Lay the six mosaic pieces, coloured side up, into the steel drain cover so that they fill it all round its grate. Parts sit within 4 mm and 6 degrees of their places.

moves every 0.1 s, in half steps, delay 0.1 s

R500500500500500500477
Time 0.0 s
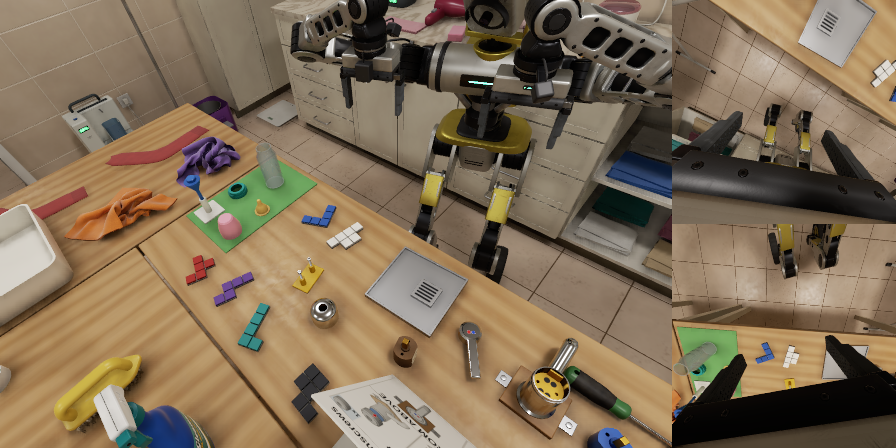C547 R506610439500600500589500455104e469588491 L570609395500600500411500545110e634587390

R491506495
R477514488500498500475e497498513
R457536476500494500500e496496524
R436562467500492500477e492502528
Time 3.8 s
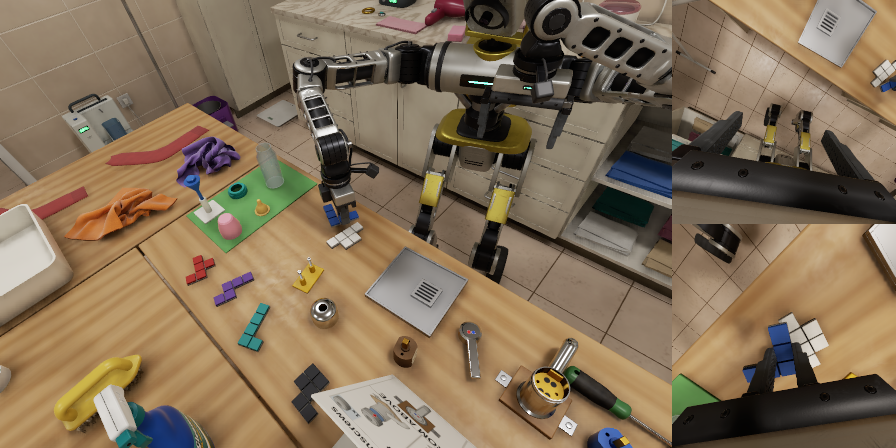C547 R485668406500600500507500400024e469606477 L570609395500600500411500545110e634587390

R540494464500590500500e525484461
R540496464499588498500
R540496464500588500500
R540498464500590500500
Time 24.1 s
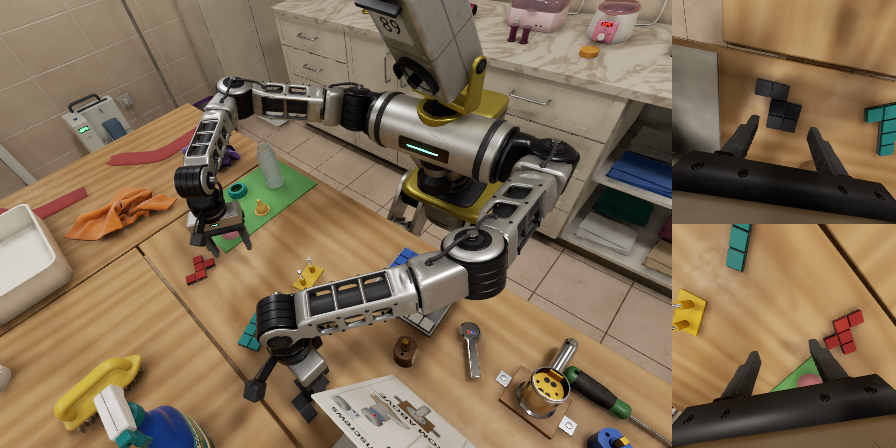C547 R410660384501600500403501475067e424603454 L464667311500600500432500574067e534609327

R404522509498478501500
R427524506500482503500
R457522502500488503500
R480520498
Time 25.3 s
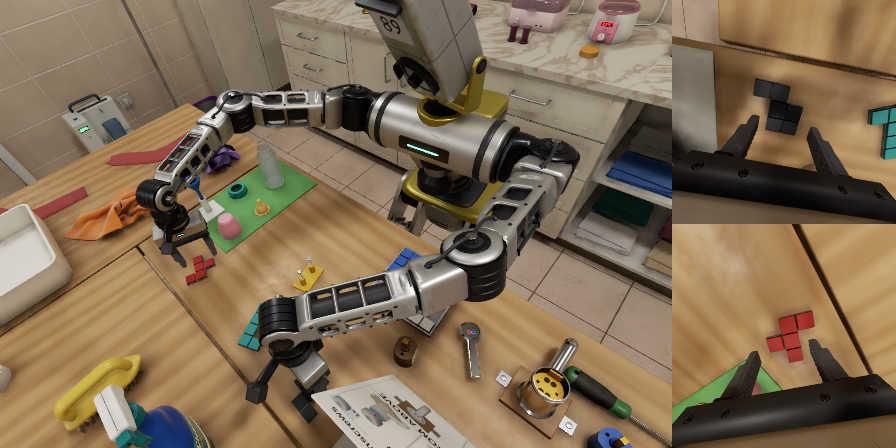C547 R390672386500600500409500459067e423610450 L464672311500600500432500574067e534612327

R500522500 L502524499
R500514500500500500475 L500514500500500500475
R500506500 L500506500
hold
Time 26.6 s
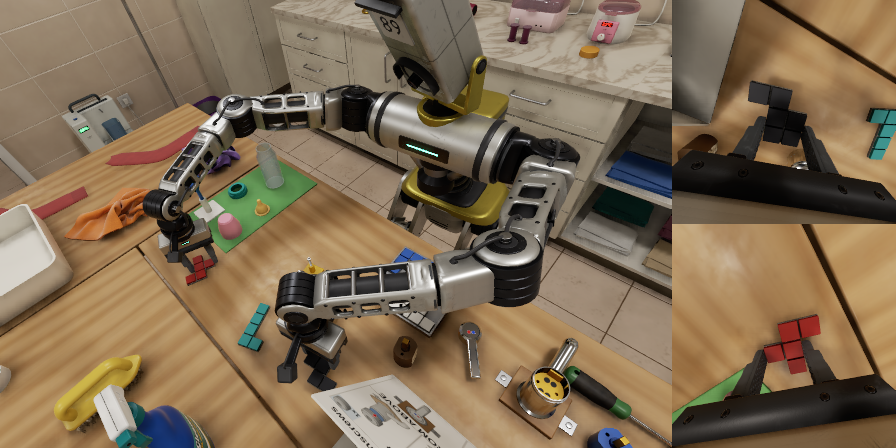C547 R390676386500600500409500459050e423611450 L474665323500600499408500539050e548601320

L567486584502412499500
L569494583502414499500
L567498584502414499500
L566506583502416499500e528464503
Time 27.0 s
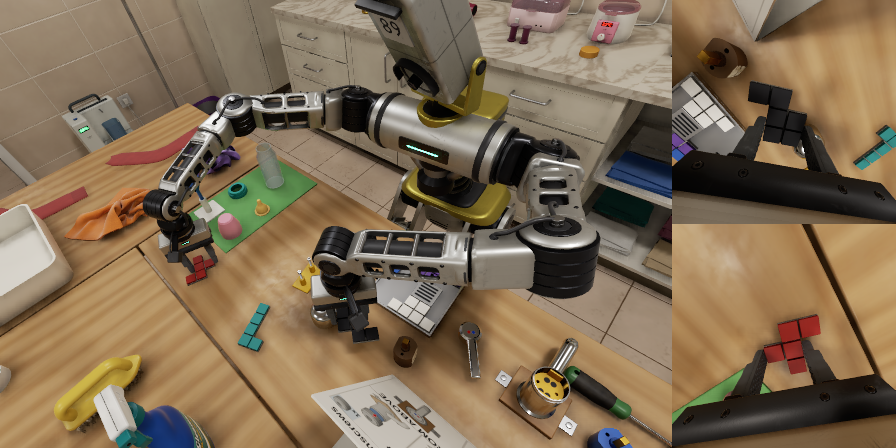C547 R390676386500600500409500459050e423610450 L489662340500600500403500477050e557593318

L561514577500420500500e519466507
L551522564500432500500e511476507
L539528551502448499500e501490504
L523528528502470499500e496498501
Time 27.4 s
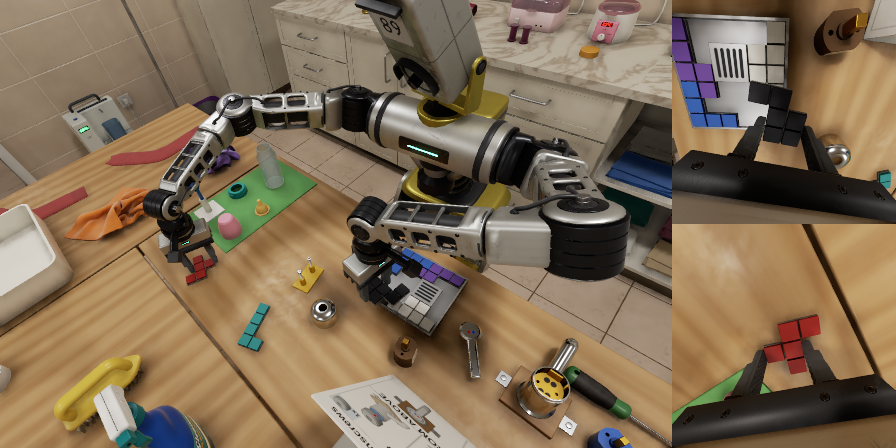C547 R390676386500600500409500459050e423610450 L501666355500600499429499430050e559588320

L510524512502488499500
L503514503
hold
hold
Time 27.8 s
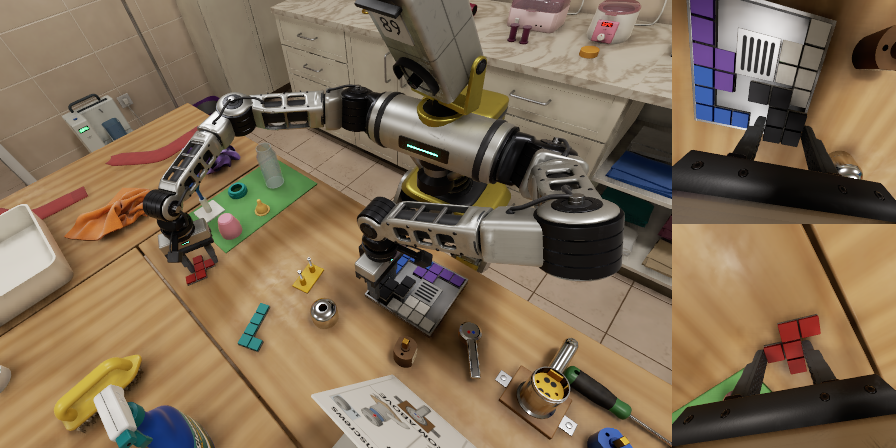C547 R390676386500600500409500459050e423610450 L503670357500600500435500424050e558588320

L500500500
hold
L500508500
L500516500
L500520500
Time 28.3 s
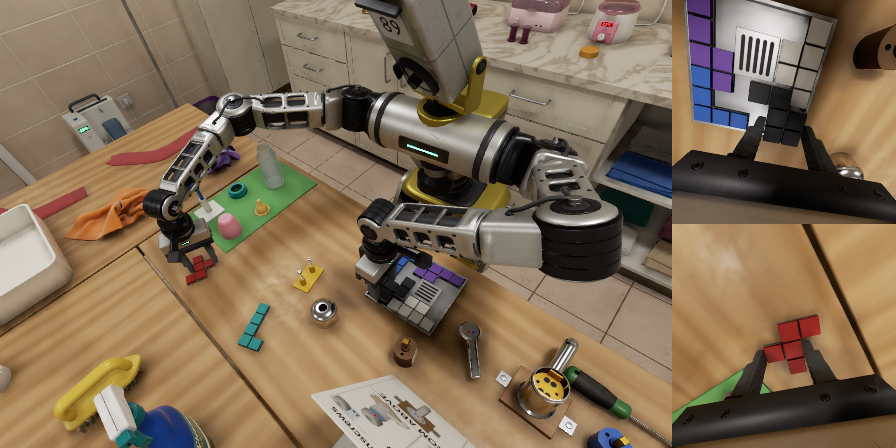C547 R390676386500600500409500459050e423610450 L503672357500600500435500424050e558589319

L500518500
L499514498498500501500
L499510498
L500504500
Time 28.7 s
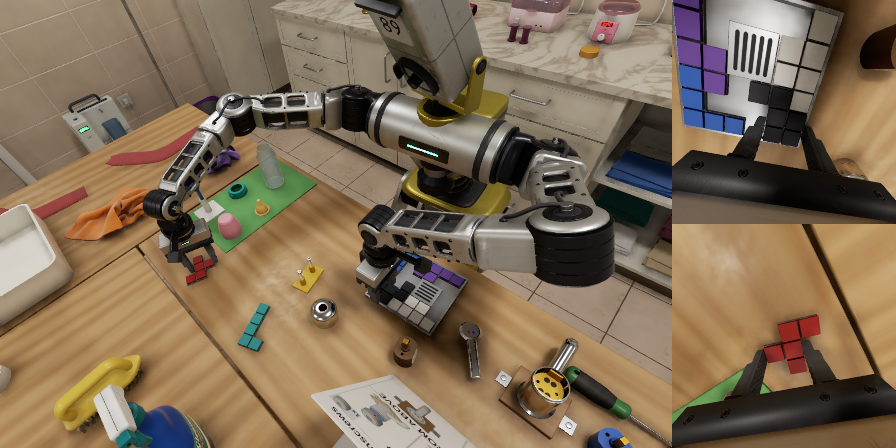C547 R390676386500600500409500459050e423610450 L503675357500600500435500424050e557591319

hold
hold
L500500500500500500514
L500500500500500500507
hold
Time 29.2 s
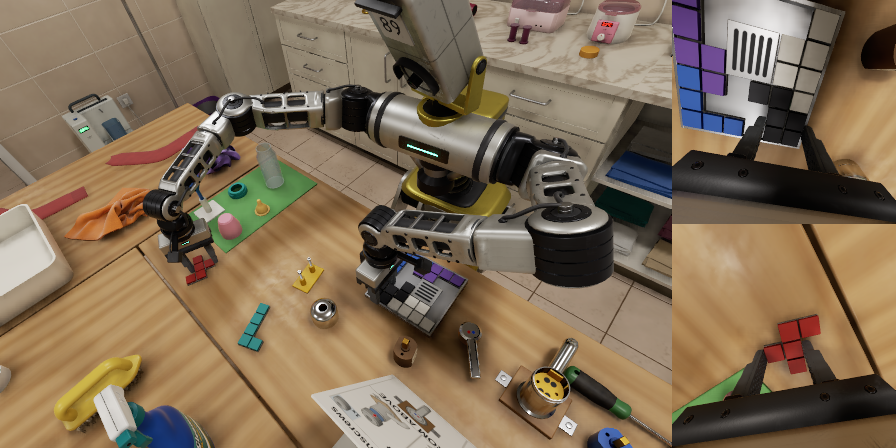C547 R390676386500600500409500459050e423610450 L503675357500600500435499424059e557591319

hold
R502492499 L500492500
R504474499 L502476499
R526452497500506500500 L515456490
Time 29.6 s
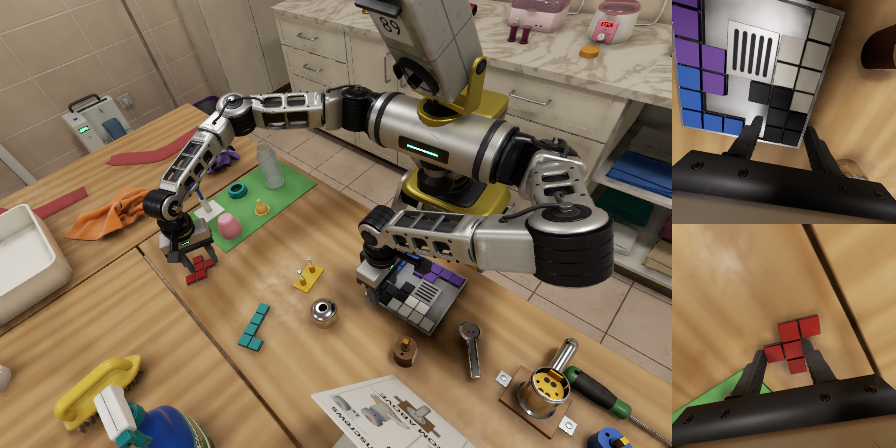C547 R391674386500600500409500459050e423609450 L503673357500600500435500424057e558590319

R560436491500516500500 L542436476
R594436487500524500500 L566430461
R615446485500528500500 L584436448e621484493
R624462483500530497500 L592446442e631498498
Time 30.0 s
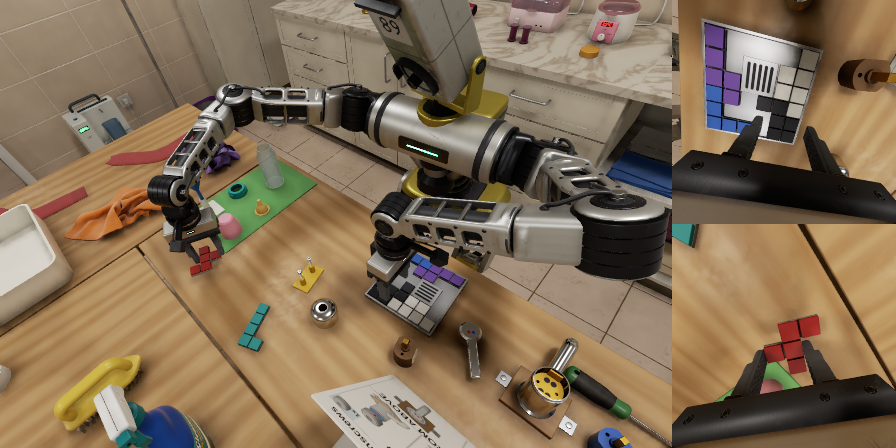C547 R405663384499600500404499471050e424603454 L513661351499600500435499424057e578585317

R630472481500532497500 L598454440e636514504
R632478481502534499500 L601460437e635528513
R634484483500534500500 L604464437e632542521
R634488483500532497500 L604468437e622554529
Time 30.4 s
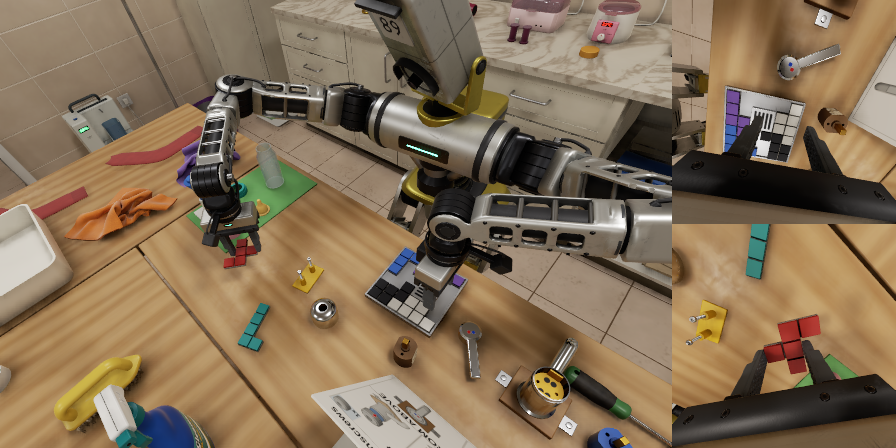C547 R432657379499600500400499495050e425597450 L534651337499600500435499424057e607591319

R632490481500532497500 L604472434e610562536
R634494480500534497500 L603476436e594568539
R634498480499534498500 L601478437e580568540
R632502481500534500500 L591482443
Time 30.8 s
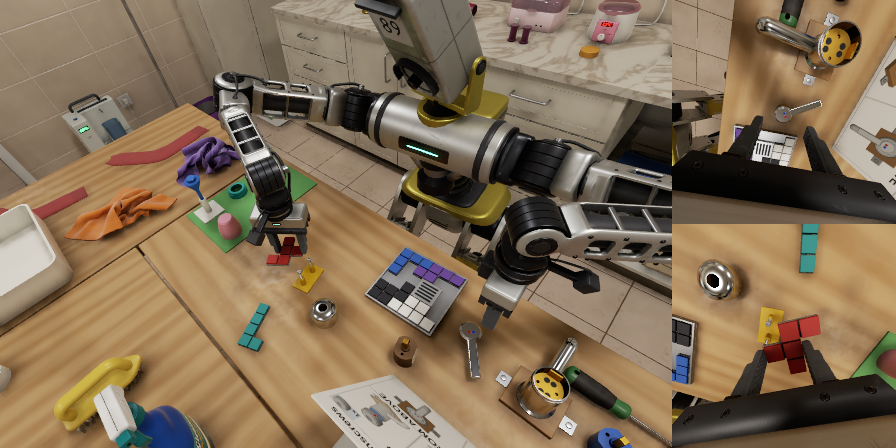C547 R461655375500600500402500519050e430591437 L555645324499600500435499424057e628605327

R632506481502534499500 L574486452
R632510481500534497500e559468412 L554492465
R631512482499534498500 L535494476
R628518482499532498500 L520496486
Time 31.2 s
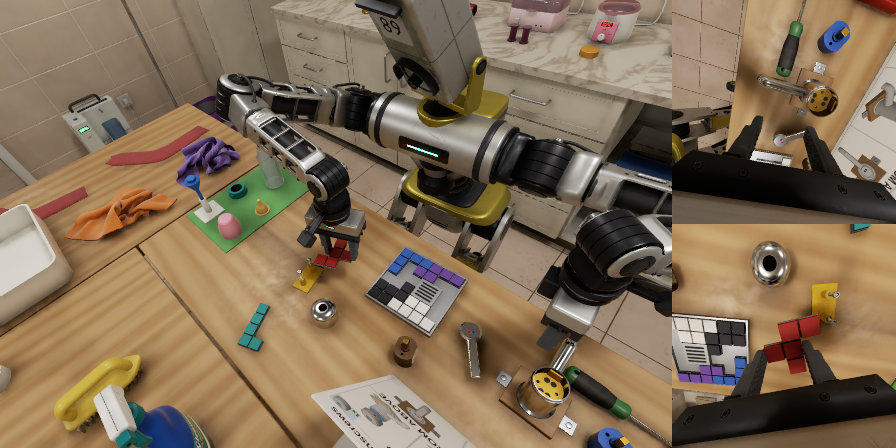C547 R492657370499600500411499545050e442584418 L570642314499600500435499424057e635613331

R625526482499532498500
R609536485499528498500
R584542488499522498500
R553542492500514497500
